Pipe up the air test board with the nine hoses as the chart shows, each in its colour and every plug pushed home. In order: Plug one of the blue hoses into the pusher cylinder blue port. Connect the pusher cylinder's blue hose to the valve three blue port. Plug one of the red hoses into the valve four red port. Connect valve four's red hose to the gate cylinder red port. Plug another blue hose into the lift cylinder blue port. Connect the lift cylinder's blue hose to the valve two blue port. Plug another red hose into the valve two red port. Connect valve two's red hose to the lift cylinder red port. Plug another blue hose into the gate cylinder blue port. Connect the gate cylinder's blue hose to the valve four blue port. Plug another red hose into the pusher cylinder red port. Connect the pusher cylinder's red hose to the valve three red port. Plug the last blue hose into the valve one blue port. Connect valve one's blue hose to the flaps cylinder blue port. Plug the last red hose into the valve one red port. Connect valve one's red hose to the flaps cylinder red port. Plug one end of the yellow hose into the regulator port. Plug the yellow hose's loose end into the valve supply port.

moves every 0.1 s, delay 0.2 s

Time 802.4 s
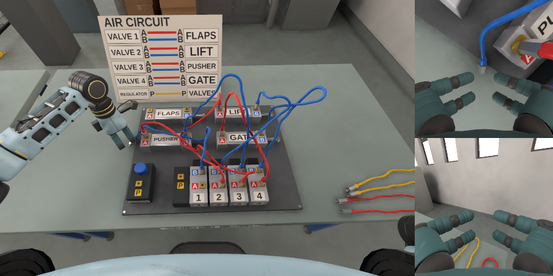C558 R656603287588501547547499412027t518479609i519521609m481521609r481479609e569603195 L433639338511598486561482423027t519521609i519479609m481479609r481522609e395584276 E500557

L503514497
L502512497
L501508497
L501505498
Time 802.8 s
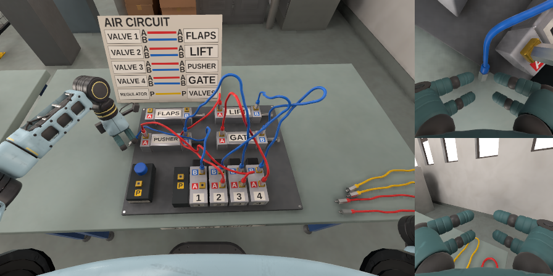C558 R656603287588500547547499412027t518479609i519521609m481521609r481479609e569602195 L434644337516596479560474424027t519521609i519479609m481479609r481522609e398586277 E500557

hold
hold
hold
Lt500495500i500505500m500505500r500495500
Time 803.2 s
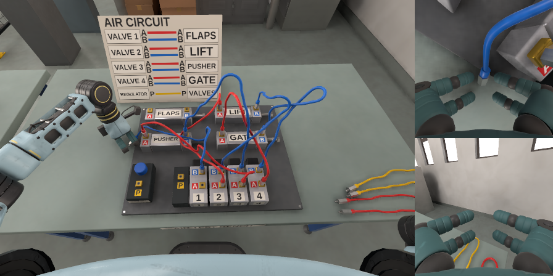C558 R656603287588500547547499412027t518479609i519521609m481521609r481479609e569602195 L434646337516597480560474424027t519521609i519479609m481479609r481522609e398586277 E500557

hold
L500500499t500495500i500505500m500505500r500495500
Lt500495500i500505500m500505500r500495500
Lt500495500i500505500m500505500r500495500
Lt500495500i500505500m500505500r500495500
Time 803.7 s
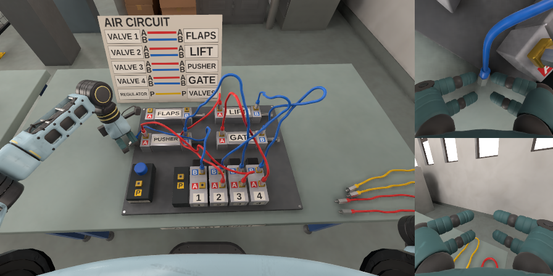C558 R656603287588500547547499412027t518479609i519521609m481521609r481479609e569603195 L434647337516597480560474424017t519517609i519483609m481483609r481517609e398587277 E500557

Lt500501500i500500499m500505500r500495500
Lm500505500r500495500
Lm500505500r500495500
Lm500505500r500495500
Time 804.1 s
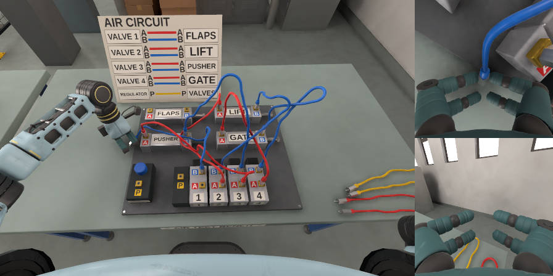C558 R656603287588500547547500412027t518479609i519521609m481521609r481479609e569603195 L434646337516597480560474424011t519513610i519486610m481489609r481511609e398587277 E500557

Lt500499500i500502500m500501499r500499499
Lt500496498i500505498m500503497r500497497
Lt500495496i500508495m500505494r500494494
Lt500495496m500506494
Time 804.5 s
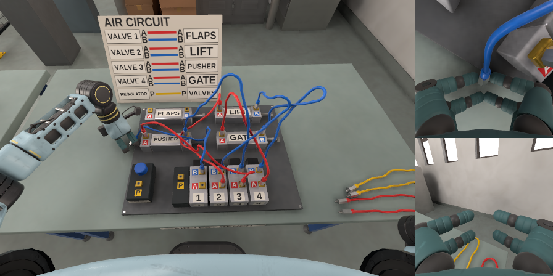C558 R656603287588500547547499412027t518479609i519521609m481521609r481479609e569603195 L434647337516597480560474424013t519515609i519485609m481493610r481507610e398587277 E500557

Li500507496m500506496r500494496
Lt500495498
hold
hold
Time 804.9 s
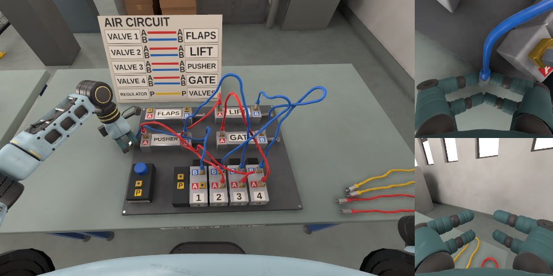C558 R656603287588500547547499412027t518479609i519521609m481521609r481479609e569603195 L434647337516597480560474424009t519513608i519488608m481494607r481506607e398587277 E500557

hold
hold
hold
hold
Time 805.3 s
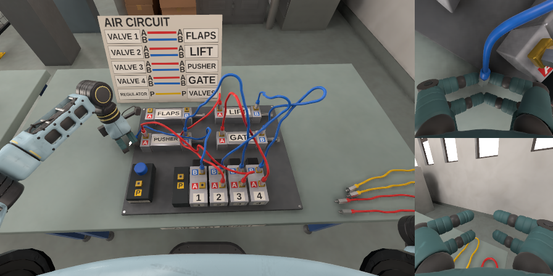C558 R656603287588500547547499412027t518479609i519521609m481521609r481479609e569603195 L434647337516597480560474424009t519512608i519487608m481494607r481506608e398587277 E500557

hold
L497499500
L494498501
L488498504
L483498507
L479499509
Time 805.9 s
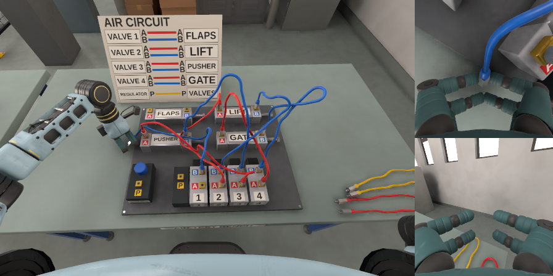C558 R656603287588500547547499412027t518479609i519521609m481521609r481479609e569603195 L433646337516597480560474424009t519512608i519487608m481494607r481506608e398586277 E500557

L478499509
L482500507
L487501505
L493501503
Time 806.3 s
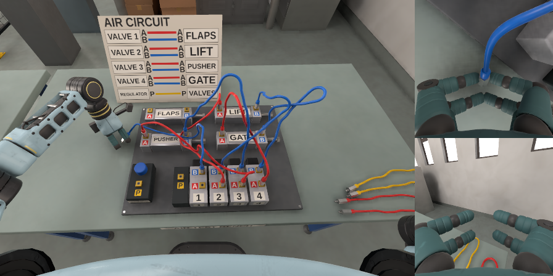C558 R656603287588500547547499412027t518479609i519521609m481521609r481479609e569602195 L426646341516596479560474424009t519512608i519488608m481494607r481506608e398585278 E500557

hold
hold
R500500499
hold
hold
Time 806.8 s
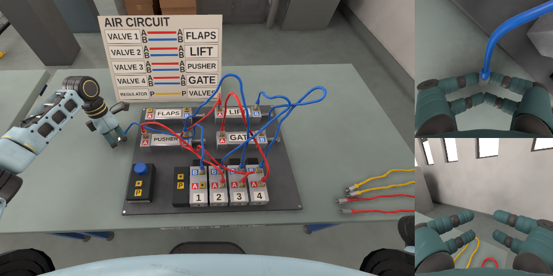C558 R656603287588500547547499412027t518479609i519521609m481521609r481479609e569602195 L424647342516597480560474424009t519512608i519488608m481494607r481506608e398585279 E500557

Lt500498499i500504498m500503498r500497498
Lt500500501i500500501m500500499r500501500
Lt500502500i500498500m500498500r500502500
Lt500504499i500496499m500496500r500504500
Lt500509499i500490499m500487500r500513500
Lt500509500i500490500m500487501
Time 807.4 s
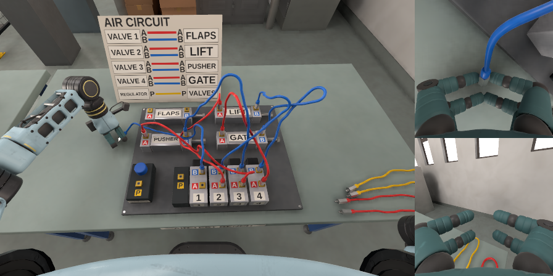C558 R656603287588500547547499412027t518479609i519521609m481521609r481479609e569603195 L424647342516597480560474424011t519514610i519486609m481493608r481507608e398585279 E500557

Lt500504500i500496501r500509501
L500499499
Lt500498500
Lr500501500
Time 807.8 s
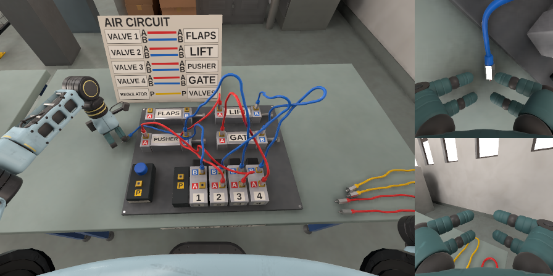C558 R656603287588500547547499412027t518479609i519521609m481521609r481479609e569603195 L424647342516597480560474424029t519523609i519477609m481481609r481519608e398585279 E500557

Lr500501500
hold
L499497500
L498491501
L499484503504499498500
L502477505512497494500e482492485
L505477506519496491500
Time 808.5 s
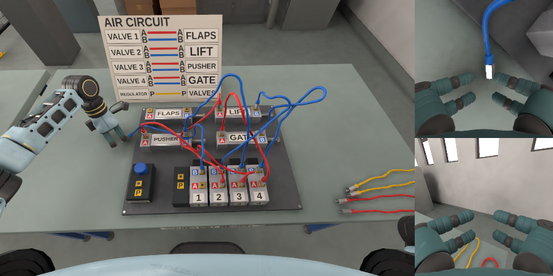C558 R656603287588500547547499412027t518479609i519521609m481521609r481479609e569603195 L423646342516597480560474424026t519521609i519479609m481479609r481521609e398584279 E500557

L508481506523495489500
L509486505524495488500
L510489505524495488500
L510490505524496488500
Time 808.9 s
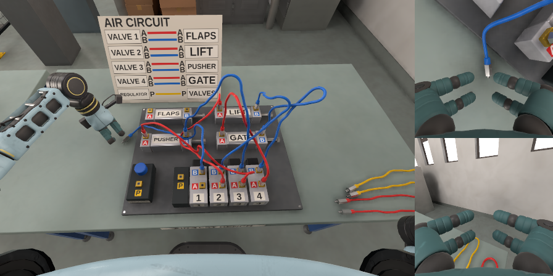C558 R656603287588500547547499412027t518479609i519521609m481521609r481479609e569603195 L425639345525597498561483423026t519521609i519479609m481479609r481521609e391582272 E500557

L511490505524496487500
L509491503520496489500
L506494501513497493500
hold
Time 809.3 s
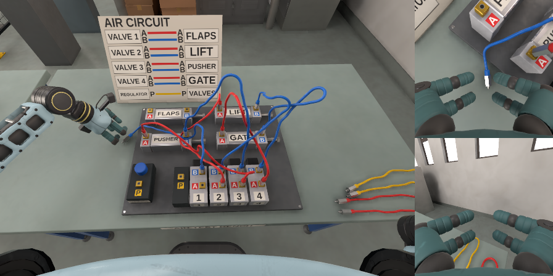C558 R656603287588500547547499412027t518479609i519521609m481521609r481479609e569603195 L429635347537589526564496423026t519521609i519479609m481479609r481521609e384581261 E500557

hold
hold
hold
L502503502494500500500
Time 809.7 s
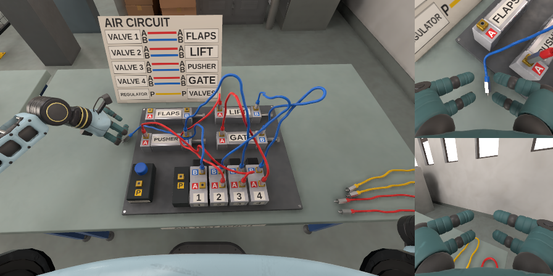C558 R656603287588500547547499412027t518479609i519521609m481521609r481479609e569603195 L430634348542583537566500425026t519521609i519479609m481479609r481521609e382580256 E500557

L504506504487500500500
L505508505483501499500
L506508506481501499500
L507508505481501500500
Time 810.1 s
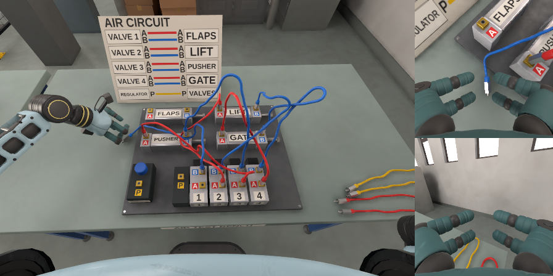C558 R656603287588500547547500412027t518479609i519521609m481521609r481479609e569603195 L431635349542585532566496425026t519521609i519479609m481479609r481521609e384582259 E500557

L507508505481500500500
L507508505482500500500
L507508505483500500500
L508510503488500500500
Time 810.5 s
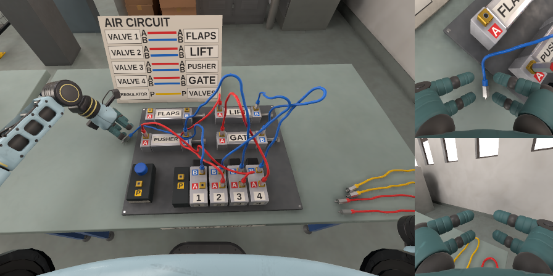C558 R656603287588501547547499412027t518479609i519521609m481521609r481479609e569603195 L433638350543590511565478427026t519521609i519479609m481479609r481521609e391585270 E500557

L508513501493500501500
L507514498
L506512498
L504509498
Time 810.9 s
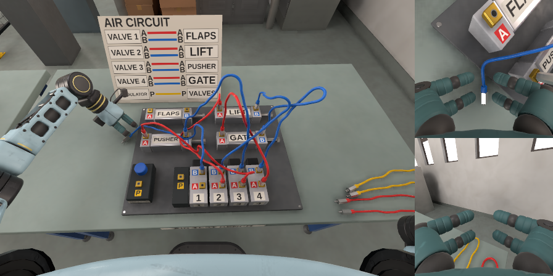C558 R656603287588501547547499412027t518479609i519521609m481521609r481479609e569603195 L435642351543590496565466432026t519521609i519479609m481479609r481521609e399586278 E500557

L503506499
L502503499
hold
hold
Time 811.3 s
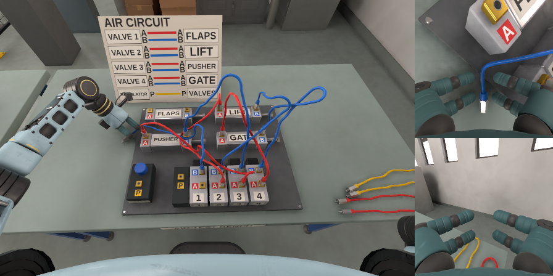C558 R656603287588500547547499412027t518479609i519521609m481521609r481479609e569603195 L437646351543590496565466432026t519521609i519479609m481479609r481521609e400587279 E500557

Lm500499501
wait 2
L500501499t500495500i500505500m500504501r500495500
L500502499
L501502499t500495500i500505500m500504501r500495500
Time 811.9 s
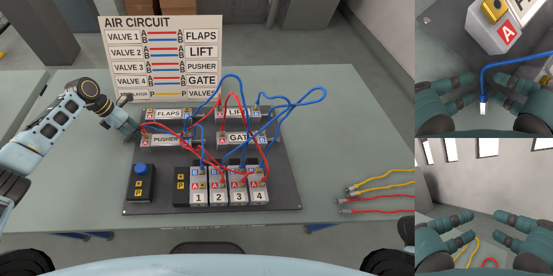C558 R656603287588500547547499412027t518479609i519521609m481521609r481479609e569603195 L437646351542590496565466432025t519521609i519479609m481480608r481521609e400587279 E500557

Lt500495500i500505500m500504501r500495500
Lt500495500i500505500m500504501r500495500
Lt500495500i500503500m500504501r500495500
Lt500495500i500500499m500505500r500495500
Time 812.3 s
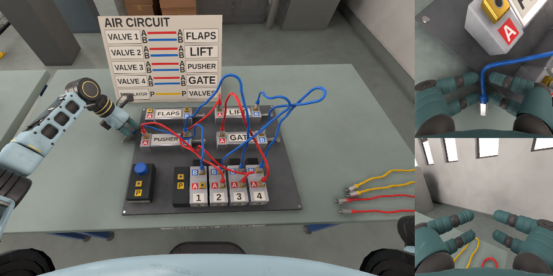C558 R656603287588500547547499412027t518479609i519521609m481521609r481479609e569603195 L437647351542590496565466432013t519514609i519485609m481486609r481514609e401588279 E500557

L501500499t500495500i500499499m500499500r500501500
Lt500495500m500499500r500501499
Lt500500499i500502499m500502499r500497498
Lt500499497i500507496m500507496r500492495
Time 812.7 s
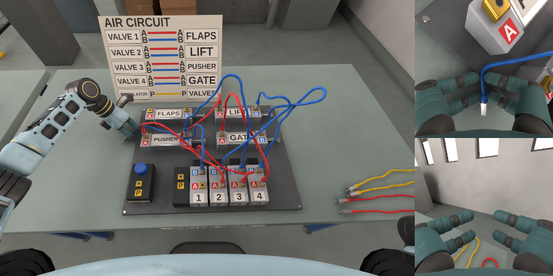C558 R656603287588500547547499412027t518479609i519521609m481521609r481479609e569603195 L437647351542590496565466432006t519507609i519485609m481488609r481513610e401588279 E500557

Lt500495496i500512493m500512493r500487492
Lt500493495i500515490m500515490r500484489
Li500510493m500514490r500485489
Lm500514490r500485489
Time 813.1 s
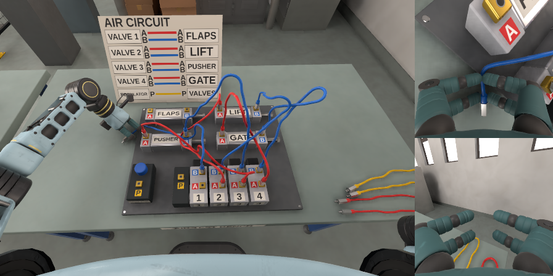C558 R656603287588500547547499412027t518479609i519521609m481521609r481479609e569603195 L437647351543590496565466432000t519504606i519491605m481489608r481511609e401588278 E500557

Lt500495496i500509494
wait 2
L499487500501501499500
L499475500502501497500
L499462501505503493500
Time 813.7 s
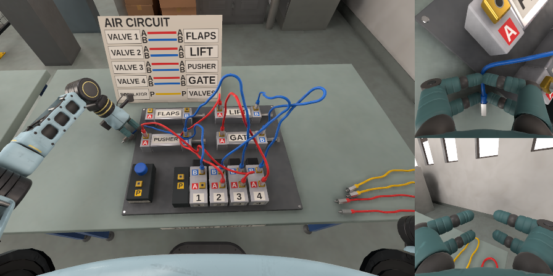C558 R656603287588500547547499412027t518479609i519521609m481521609r481479609e569603195 L437647351543590496565466432000t519504606i519492606m481490608r481511609e401588279 E500557

L501456501508505488500m500515489
L502453502511507484500
L504452503513508481500
L507452505514508480500r500484488e491496493
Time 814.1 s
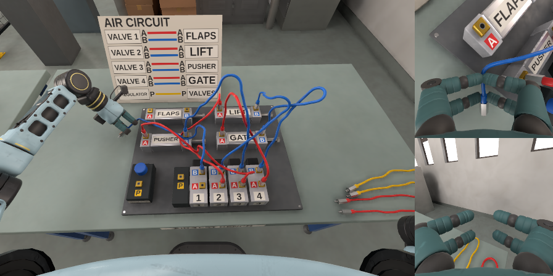C558 R656603287588500547547499412027t518479609i519521609m481521609r481479609e569603195 L437636352549587499560466428000t519504606i519492606m481490609r481511609e397586277 E500557

L511453507516507479500t500494496e494498495
L517456510517507478500
L523460511518507477500
L531468513518507477500
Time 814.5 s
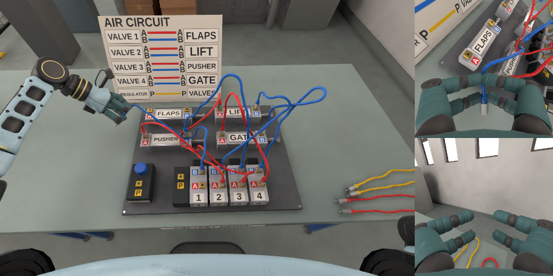C558 R656603287588500547547499412027t518479609i519521609m481521609r481479609e569603195 L440619354567574507546466418000t519504606i519492606m481490609r481511610e394584274 E500557

L537476514519506477500i500510493
L542487514519505477500
L544495514519504478500
L543504513518502479500
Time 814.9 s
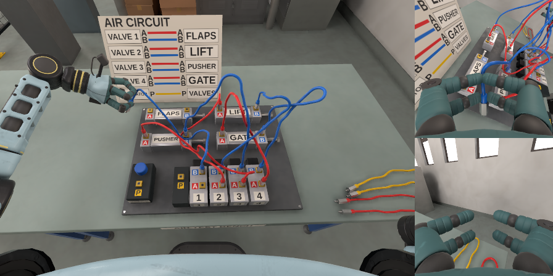C558 R656603287588500547547499412027t518479609i519521609m481521609r481479609e569603195 L450607358585552514530474408000t519504607i519492606m481490609r481511610e397588275 E500557

L543511512518500480500
L542516510516499482500
L542519509514498485500
L542518509511498489500
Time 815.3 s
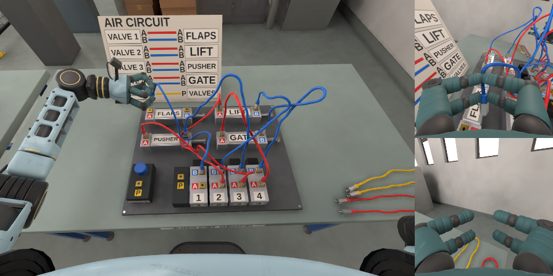C558 R656603287588501547547499412027t518479609i519521609m481521609r481479609e569603195 L465607363595525518522488403000t519504607i519492607m481490609r481511610e408596277 E500557

L542516508508498493500
L538511508505498496500
L533506506
L521502504
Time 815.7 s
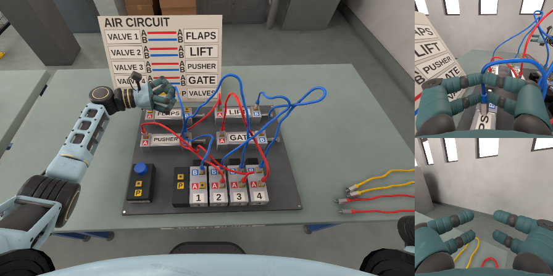C558 R656603287588501547547499412027t518479609i519521609m481521609r481479609e569603195 L479613367597507522522499403000t519504607i519492607m481490609r481511610e420601278 E500557

L511500501
hold
hold
hold
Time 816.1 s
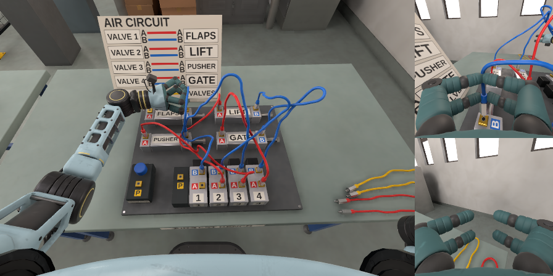C558 R656603287588501547547500412027t518479609i519521609m481521609r481479609e569603195 L488614368597505523523500403000t519504607i519492607m481490609r481511610e426602280 E500557

L499502499502500497500
L498504499503500493500
L497506499504500491500
L497506499504500491500
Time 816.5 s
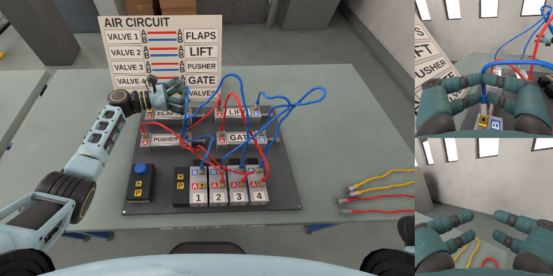C558 R656603287588501547547500412027t518479609i519521609m481521609r481479609e569603195 L488615368597503523523501403000t519504607i519492607m481490609r481511610e426602280 E500557

L498505499
L500504499501500497500
L500504499
L500505499
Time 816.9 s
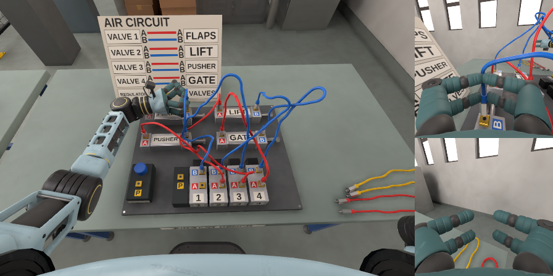C558 R656603287588501547547499412027t518479609i519521609m481521609r481479609e569603195 L488616368597493523523502403000t519504607i519492607m481490609r481511610e430602281 E500557

hold
hold
hold
L499500499
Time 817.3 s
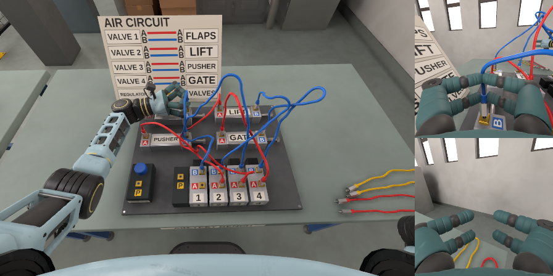C558 R656603287588500547547500412027t518479609i519521609m481521609r481479609e569603195 L488618369597493523524502403000t519504607i519492607m481490608r481511610e430601282 E500557

L498499498
hold
L498500498
L498501498
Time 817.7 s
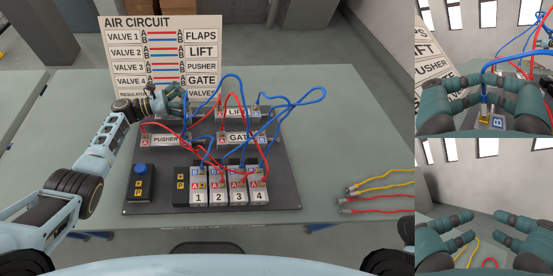C558 R656603287588501547547499412027t518479609i519521609m481521609r481479609e569603195 L487618368597493523524502403000t519504607i519492607m481490609r481511610e430601282 E500557

L499502498
hold
hold
hold
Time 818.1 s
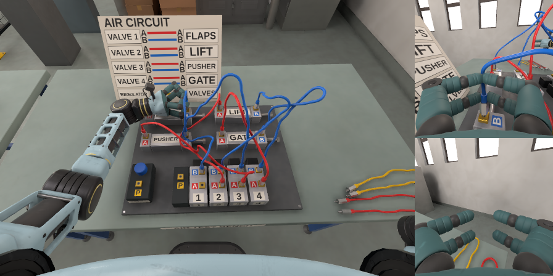C558 R656603287588500547547500412027t518479609i519521609m481521609r481479609e569603195 L487618368597493523524502403000t519504607i519492607m481490609r481511610e430601282 E500557

L499502499
L499503499
L499504499
L499506499
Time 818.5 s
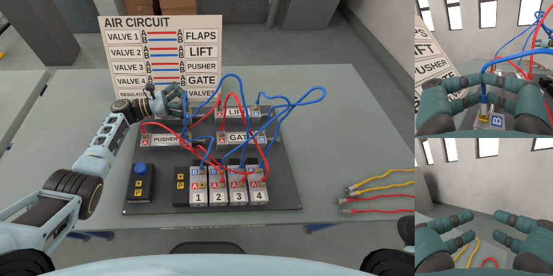C558 R656603287588501547547500412027t518479609i519521609m481521609r481479609e569603195 L487618368597493523523502403000t519504607i519492607m481490609r481511610e430601282 E500557

L499507499
L499509499
L499510499
L499512499
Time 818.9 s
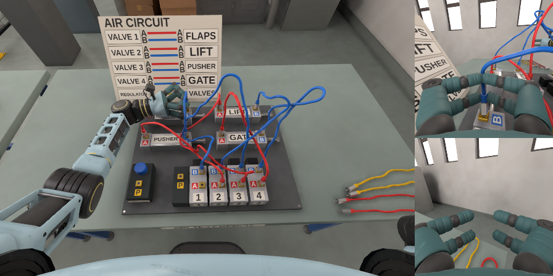C558 R656603287588500547547500412027t518479609i519521609m481521609r481479609e569603195 L487619369597493523523503403000t519504607i519492607m481490609r481511610e430601283 E500557

L499512499
hold
hold
hold
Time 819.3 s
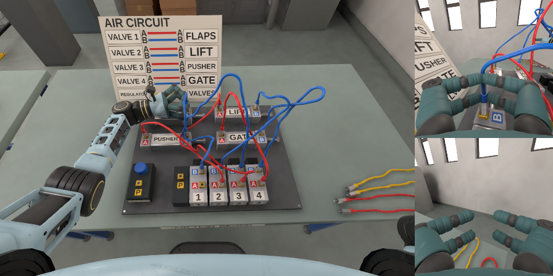C557 R656603287588500547547500412027t518479609i519521609m481521609r481479609e569603196 L487620369597493523523503403000t519504607i519492607m481490609r481511610e431601284 E500557

hold
L499505499t500496496i500508494m500513491r500486489
L499503499t500504499i500500498m500504495r500495494
L499502499t500513501i500490501m500493499r500506498
Lt500515502i500487502m500490500r500510499
Lt500512502i500487503m500489501r500510500
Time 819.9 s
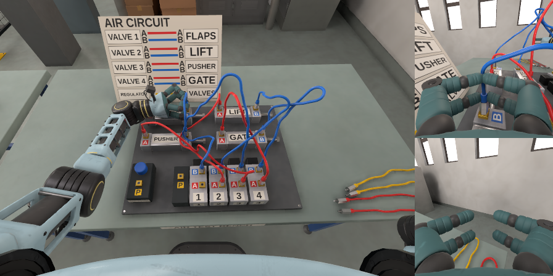C557 R656603287588500547547500412027t518479609i519521609m481521609r481479609e569603196 L487620369597493523523503403000t519505606i519492606m481489609r481511610e431601283 E500557

L499499498i500493502
L496498497i500497501m500497500r500502500
L490497496
L482497495m500501500
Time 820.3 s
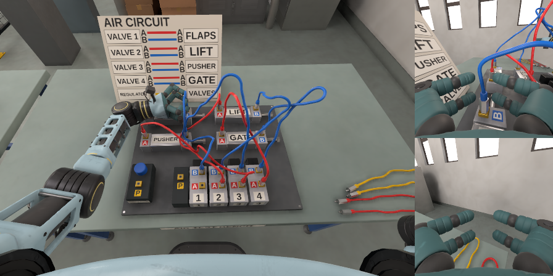C558 R656603287588501547547499412027t518479609i519521609m481521609r481479609e569603195 L487621368597493523523502403025t519520609i519479609m481479609r481521609e431601282 E500557

L475497493
L466495491e479502491
L459490490e474501489
L453480491e471498489
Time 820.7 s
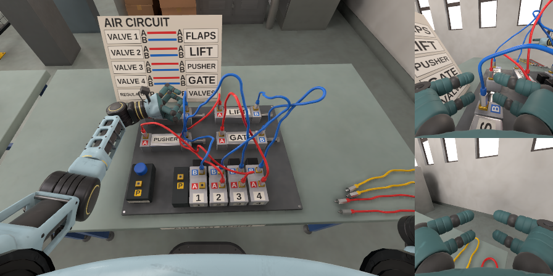C558 R656603287588501547547499412027t518479609i519521609m481521609r481479609e569603195 L482620367597493523524502403026t519521609i519479609m481479609r481521609e428602280 E500557

L450469492e470496489
L450460494500499500500e469493489
L451456494500498500500
L451455492500497500500
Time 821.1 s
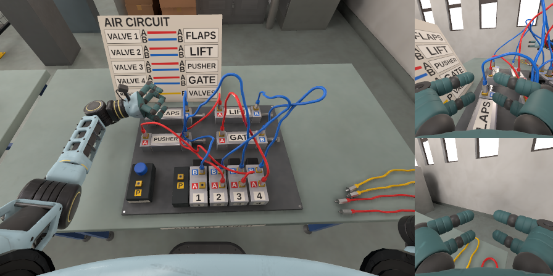C558 R656603287588500547547500412027t518479609i519521609m481521609r481479609e569602195 L467614364597493524524502403026t519521609i519479609m481479609r481521609e418602276 E500557

L452456488500496500500
L452458483499496500500
L451460478499495500500
L451464473499495500500
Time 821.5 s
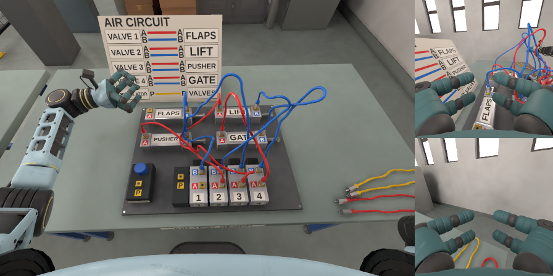C558 R656603287588500547547499412027t518479609i519521609m481521609r481479609e569603195 L449599362596495527527502404026t519521609i519479609m481479609r481521609e407599271 E500557

L451467469499495500500
L452470466499495501500
L452472464500495501500
L452475462500495501500e477487464
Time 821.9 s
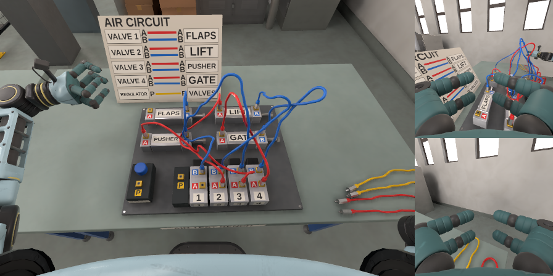C558 R656603287588500547547499412027t518479609i519521609m481521609r481479609e569603195 L432586354594496534534501406026t519521609i519479609m481479609r481521609e397597262 E500557

L452478460499495500500
L454481460499496500500
L456483461499496500500
L461486465500496501500
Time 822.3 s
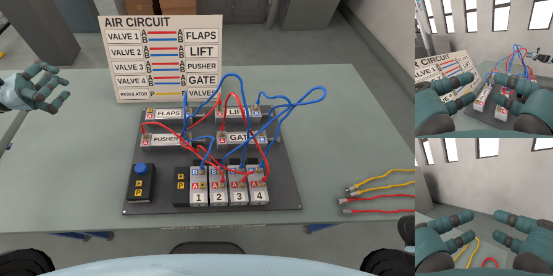C558 R656603287588500547547499412027t518479609i519521609m481521609r481479609e569603195 L415578342592498540540500408026t519521609i519479609m481479609r481521609e389593249 E500557

L466489469499496501500
L472492475499497501500
L479494481499497500500
L487497488500498500500
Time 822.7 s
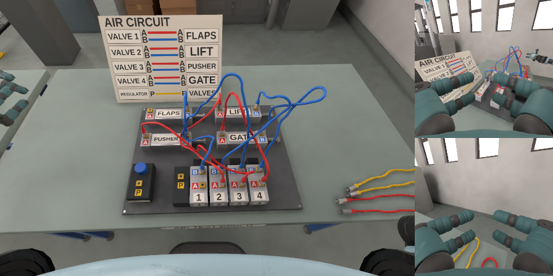C558 R656603287588500547547499412027t518479609i519521609m481521609r481479609e569603195 L401573330589499545545500411026t519521609i519479609m481479609r481521609e386590239 E500557

hold
hold
hold
hold
